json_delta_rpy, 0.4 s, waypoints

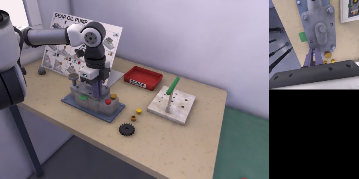R 560 18 98, 0 -1 -100, 100 1 0, 9. Base. Camera 124 -336 517, 74 34 -58, 46 -88 7

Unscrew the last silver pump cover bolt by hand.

{"arm": {"rotation": {"roll": 0.4, "pitch": 0.0, "yaw": -0.4}, "grip": 0.22}, "base": {"forward": 0.2, "left": 0.0, "turn_left": 0.0}}
